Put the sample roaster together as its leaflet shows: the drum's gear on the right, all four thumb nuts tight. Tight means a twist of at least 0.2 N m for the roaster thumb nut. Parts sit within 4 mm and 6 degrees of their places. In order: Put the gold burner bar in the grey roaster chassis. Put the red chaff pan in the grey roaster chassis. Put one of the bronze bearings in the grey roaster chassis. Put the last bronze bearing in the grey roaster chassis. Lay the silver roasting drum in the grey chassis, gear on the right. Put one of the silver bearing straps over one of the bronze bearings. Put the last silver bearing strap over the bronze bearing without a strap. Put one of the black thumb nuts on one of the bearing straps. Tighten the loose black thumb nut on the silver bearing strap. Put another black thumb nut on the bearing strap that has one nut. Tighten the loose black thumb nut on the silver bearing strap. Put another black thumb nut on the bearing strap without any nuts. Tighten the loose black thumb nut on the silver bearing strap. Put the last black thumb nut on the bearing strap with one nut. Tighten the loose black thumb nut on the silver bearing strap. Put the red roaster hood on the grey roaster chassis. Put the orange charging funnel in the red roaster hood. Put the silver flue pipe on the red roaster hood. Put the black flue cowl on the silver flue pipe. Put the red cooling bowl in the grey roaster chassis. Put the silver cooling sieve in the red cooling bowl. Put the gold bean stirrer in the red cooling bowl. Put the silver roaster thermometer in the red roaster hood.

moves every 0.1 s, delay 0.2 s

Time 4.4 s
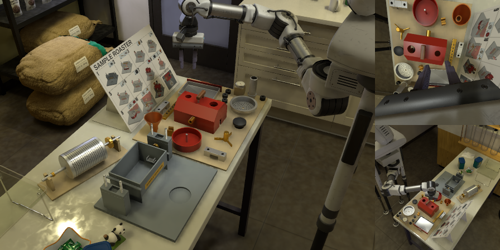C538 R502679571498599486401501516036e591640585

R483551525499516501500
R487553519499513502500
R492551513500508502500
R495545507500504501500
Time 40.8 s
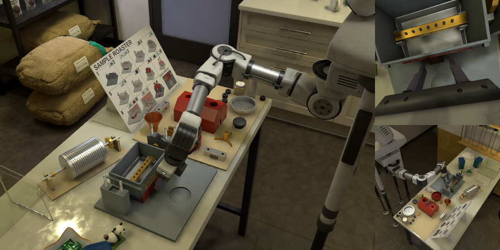C538 R482721465469594515545500589057e533652539

R508456520
R508461522501502499500
R507471520
R505485514500501500500
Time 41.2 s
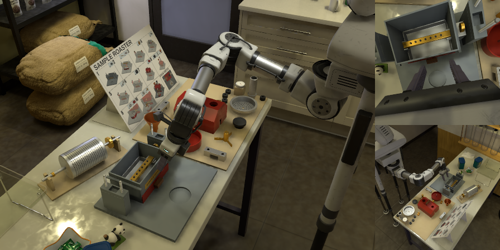C538 R484704472469594515546501589057e538644544

R503496508
R501501504
hold
hold
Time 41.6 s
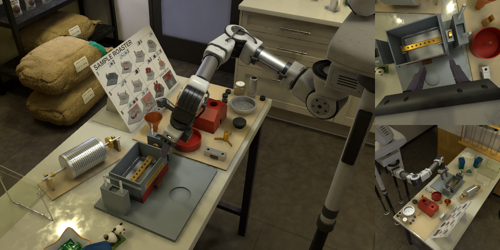C538 R487698477469594516547500588057e542639549

hold
B502502500
B506509500
B513518500
B519527500
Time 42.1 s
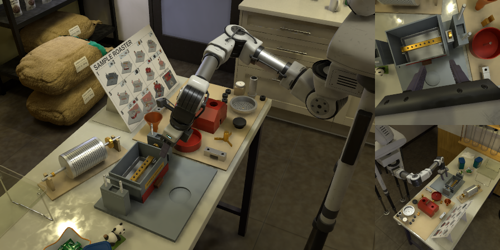C538 R486698477469594516547500588057e542640549

B523532500
B524534500
B524533500
B521529500
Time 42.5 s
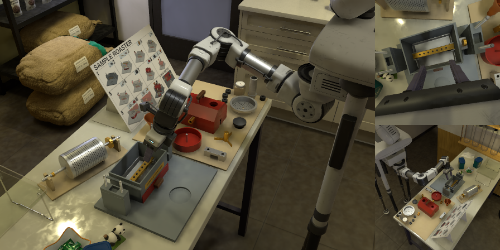C538 R472698472469594516547500588057e530639545

B516522500
B510514500
hold
hold
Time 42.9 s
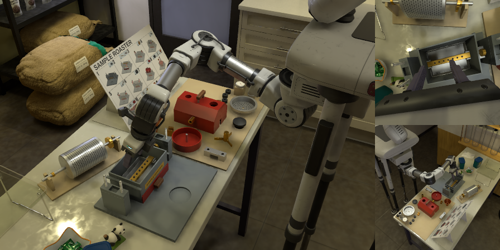C538 R458699466470594516547500588057e515640539

hold
hold
hold
hold
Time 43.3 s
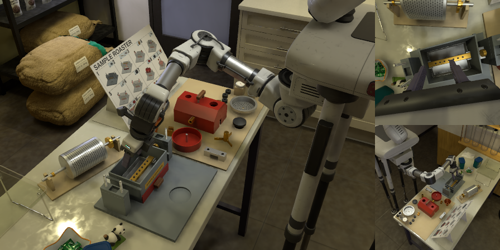C538 R458698466469594516547500588057e514639539

hold
R500494500
R500487501
R503479508500504499500
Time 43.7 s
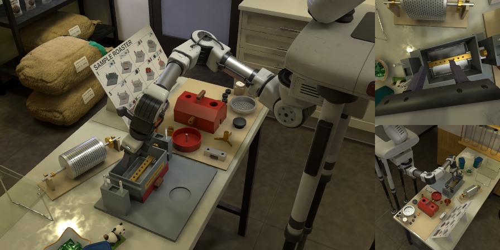C538 R458698466469594516547500588057e514639539

R507475517499508498500
R511480530497515497500
R515488543496522495471
R519496552495526494500
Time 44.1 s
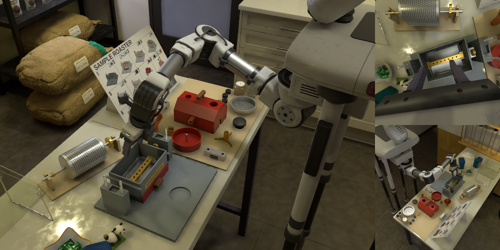C538 R460689471472595517555501584057e517636541

R522502555495528494500
R522507556494528495500
R522509555493528495500e537512535
R521511553493528496500
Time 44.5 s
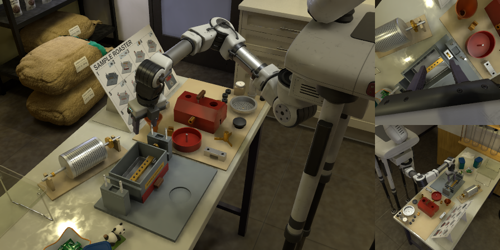C538 R469688494487598518583501556049e529635554

R520514551493527497500
R520520549493526498500
R519525547494525499500
R516532542494522499500
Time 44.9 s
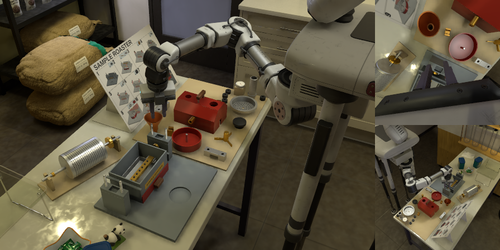C538 R478693517498600509599501517028e547640568

R513539535495518500500e531526516
R508541524497513500500e520526511
R504539514498507500500
R501529506499503500500
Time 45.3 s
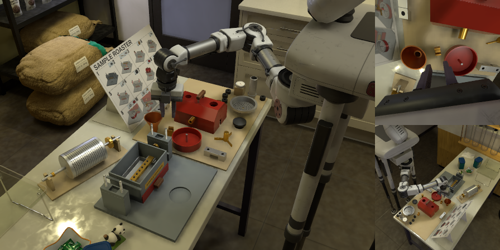C538 R485709534500600501599501486028e563649577

R500517502
R500507501
hold
hold
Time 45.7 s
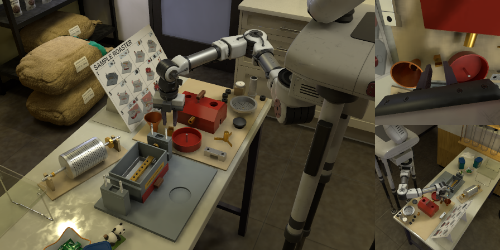C538 R486719536500600499598500481028e566656578

hold
R501507499
R501514498501501500500
R500516499
R500515500
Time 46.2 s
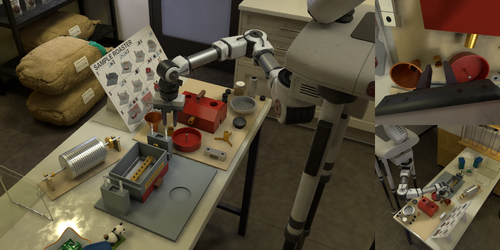C538 R486721536500600500598500482028e566657578

R500509499
hold
R500500500
R501500500500500500472
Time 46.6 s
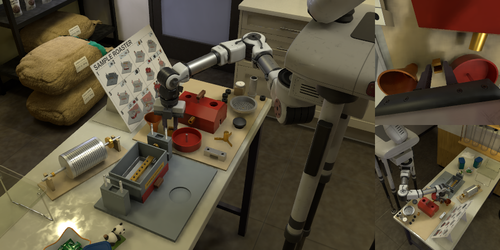C538 R486727536500600500598500481028e565659579

hold
R500500500
hold
hold
hold
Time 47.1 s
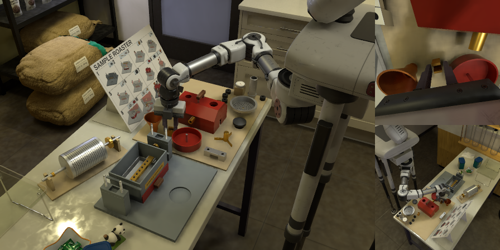C538 R486727536500600500598500481028e565659579

hold
hold
R500493501
R501485502
R504484507
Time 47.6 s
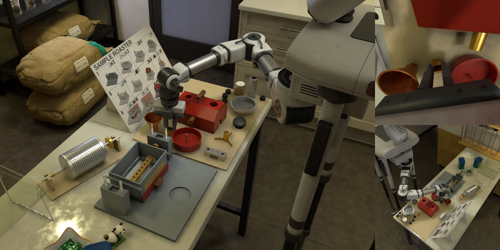C538 R486726536500600500598500481019e565659579

R506488510
R505499508
R502508503
R500511500
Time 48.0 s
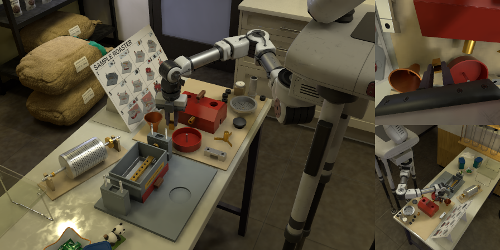C538 R488721539500600500598500481019e568656579

R500510500
R500508500
R500506500
R500504500
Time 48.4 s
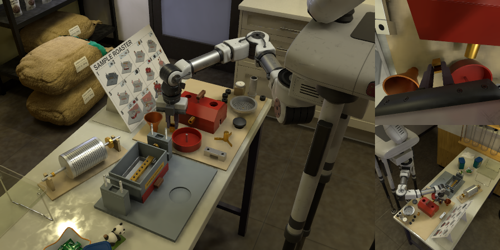C538 R488725539500600500598500481019e569658579

R500502500500500500515
R500501500500500500509
hold
hold
hold
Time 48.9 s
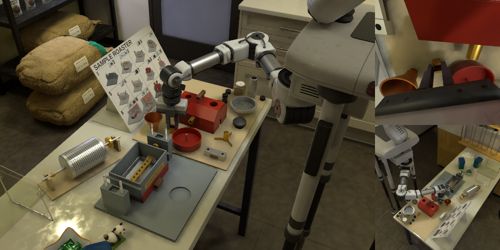C538 R488727539500600500598500481019e569659579

hold
hold
hold
R500495500
R500489500
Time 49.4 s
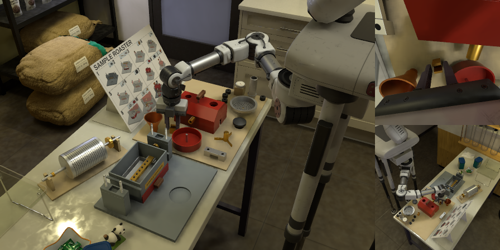C538 R488727539500600500598500481028e569659579

R500482500
R500477500
R500482500
R500490500e500500500
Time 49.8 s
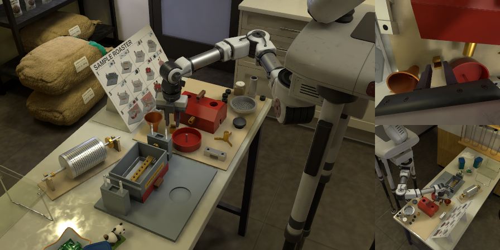C538 R488721539500600500598500481028e569657579

R500500500e501504501
R499506500
R500505499
R500502499
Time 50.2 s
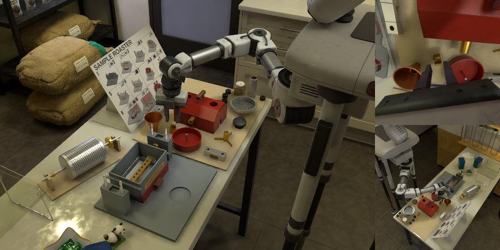C538 R488718539500600500598500481028e569655579

hold
hold
R500504501
R500509502499499500500
R500514501
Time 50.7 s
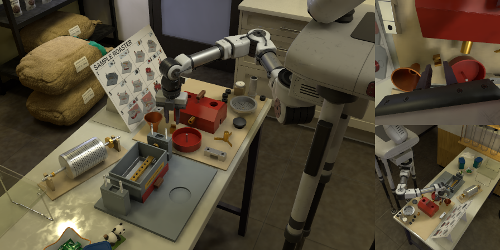C538 R488719539500600500598500481028e569656579

R500516501
R500513500
R500510500
hold
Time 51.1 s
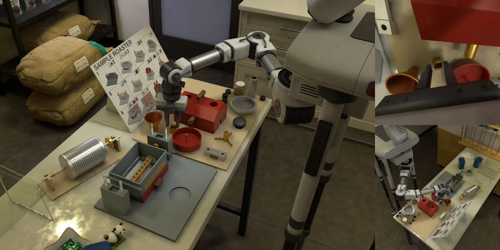C538 R488724540500600499598500482028e569659579

hold
R500500500500500500472
hold
hold
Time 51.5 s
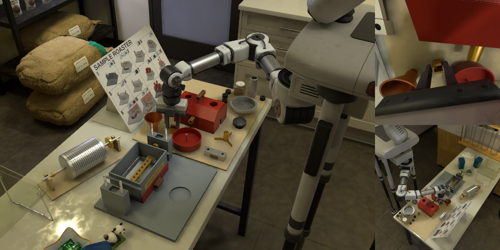C538 R488727540500600499598500482028e569660579

hold
hold
hold
R500493501
R500483501
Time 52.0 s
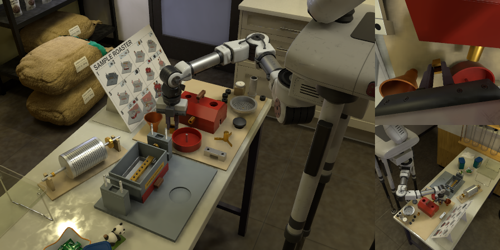C538 R488727539500600499598500482020e569660579

R499468498
R498456494500498500500
R494448486501494500500
R489447476501490501500
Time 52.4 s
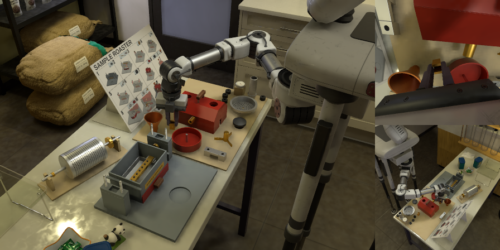C538 R488720539500600499598500481019e569656579

R485453464501486501500e472479488
R483461456501483502500e465484485
R480468451502481502500
R479472448502479502500
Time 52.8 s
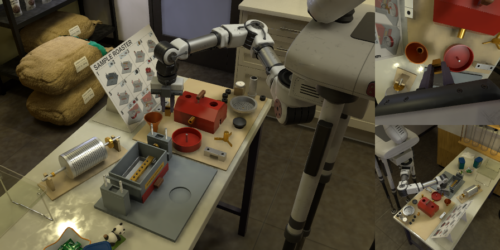C538 R484697529498600501600502496019e562645575

R477479445501478503500
R475484444500478503500
R475486442500478503500
R475487441500478504500e458497465
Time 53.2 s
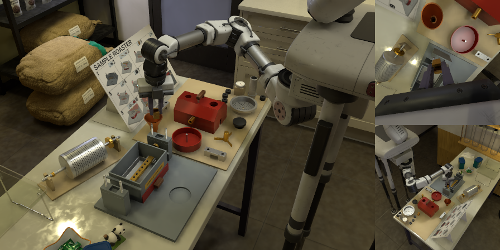C538 R474685507495600502596504527019e544639566

R476489441500478504500e460500463
R477492441500477504500
R477497442500477504500
R476502444499478503500
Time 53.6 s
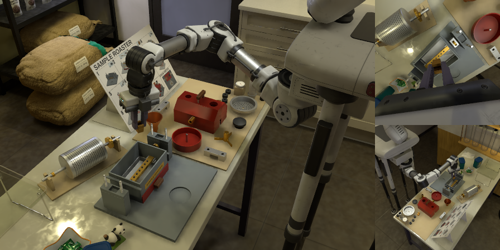C538 R463680481490599500582508557019e525637550

R477513446499479503500
R479524450499481503500
R485534463499486503500
R491539478499491502500
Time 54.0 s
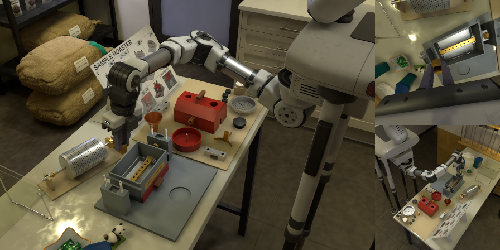C538 R452681456486599496557511581019e511638533

R496533490
R498523497
R499515500500500500500
R500511500
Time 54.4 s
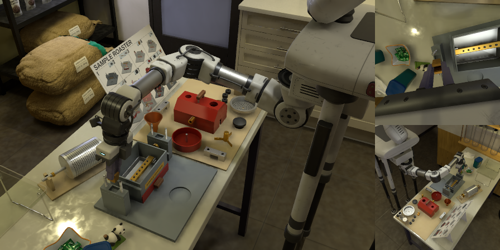C538 R448696445485599493544513589019e505646525

R500506500
R500502500
hold
hold
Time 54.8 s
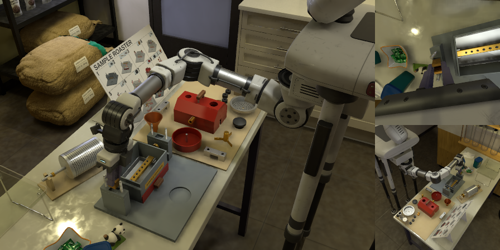C538 R448701444485599493544513589019e504649525

R500502499
R499505499499499500500
R499506499
R500505499
R501503500e499504500
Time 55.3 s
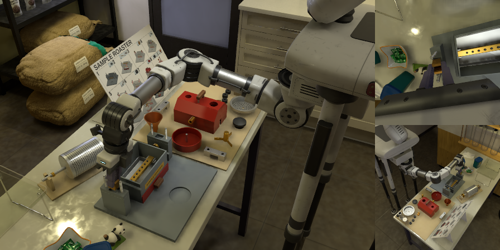C538 R447702444485599492544514589019e504649525

Re500504502
R501500501
R502500500
R501501500501500499500
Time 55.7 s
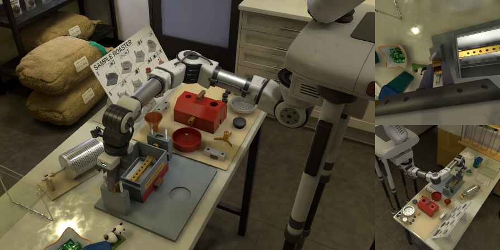C538 R447703444485598492543514589019e504651526

R500501500502500497500
R499502499503500495500
R499503499504500493500
R499504499504500492500
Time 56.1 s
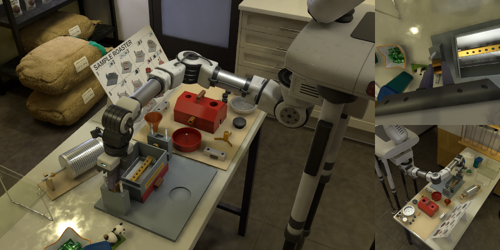C538 R448704444487599493544512589019e503651525

R498504499504500492500
R499505500
R499504500
R500503500500500500500
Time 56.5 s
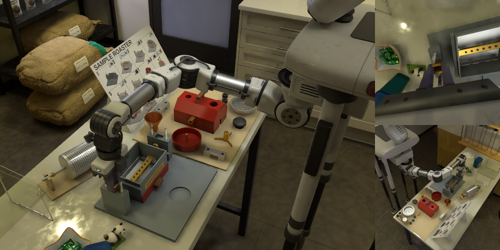C538 R447705444498600499544502590019e501652518

R500501500
hold
hold
R500501500500500500518
hold
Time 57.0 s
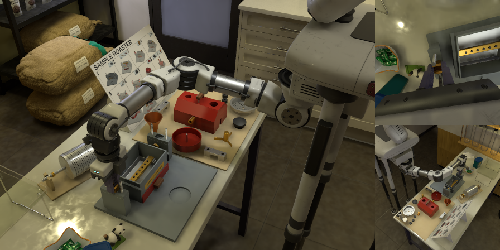C538 R447706444500600500544501590019e500652517

hold
hold
hold
hold
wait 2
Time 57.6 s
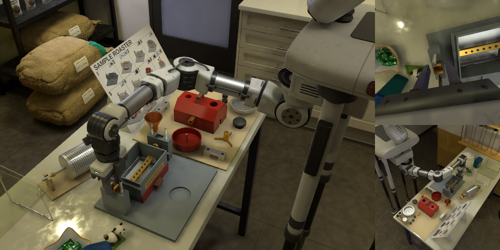C538 R447707444500600500544500590037e500652517

R500493500
R501484500
R503469505500501500500
R506459512500503500500
R514461524500506500500
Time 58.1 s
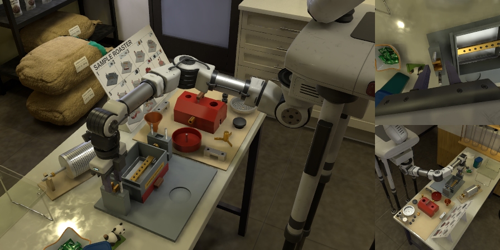C538 R447702444500600500544500590037e500651517

R522470536500509500503
R529483546500511500500
R533495552500513499500e530497553
R534502554500514499500e534502553
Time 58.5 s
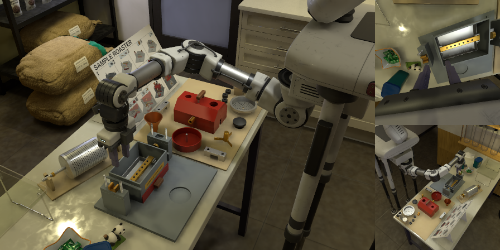C538 R455687456499600500554501584037e506642526

R534504554500513499495
R534505554500513499500
R534505554500513499500
R534505555500513499505
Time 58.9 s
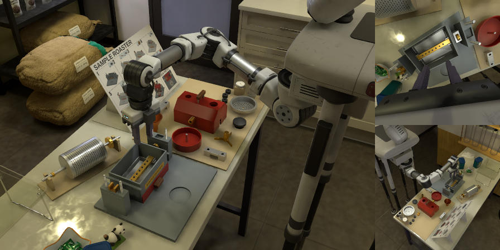C538 R470687479499600500569501572040e521641549

R534505555500514499500e552508538
R534505555500514499500
R534505556500513499500
R535505555500513499500
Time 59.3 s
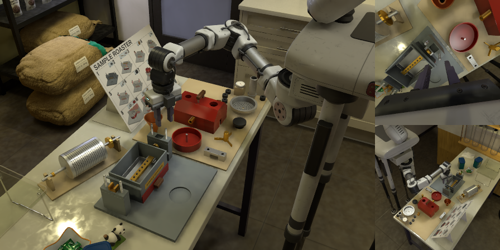C538 R485689503499600499583501556035e543642567

R535504553500513499500
R535504552501513500500e562511514
R535504553501513500500e561513509
R534504554500514499500e563499501
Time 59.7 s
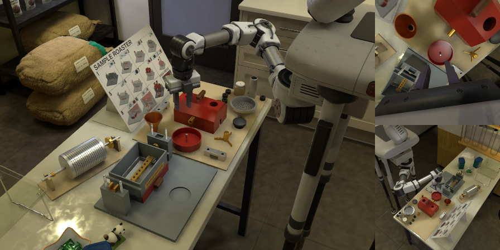C538 R500691526499600499592501539035e570646577

R533503554500514499500e562489494
R534502554501513499500e556497492
R533504554500513500500
R533507554500513500500
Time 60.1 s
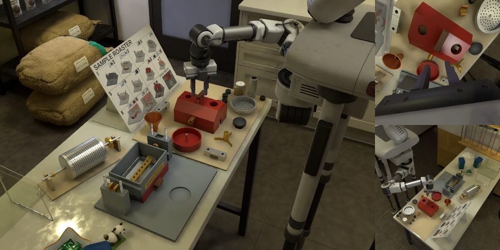C538 R516692550500600500598500519035e598647578

R533511553500513499500
R529523545501511499500
R524537535501509500500
R515546522501506500500e517526496
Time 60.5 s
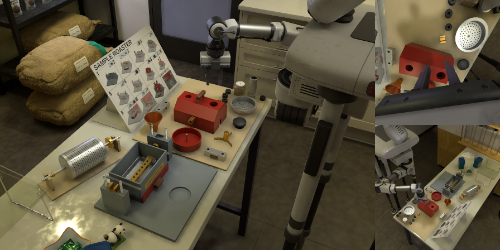C538 R530696573500600499600500500035e618651573

R506547510e508526499
R502536503e503519500
R501521500
R500509500
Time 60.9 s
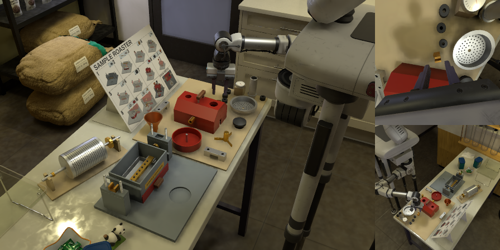C538 R536716581500600500600500493035e626661571

hold
hold
hold
R499508500500501500500
R499516501500502500500
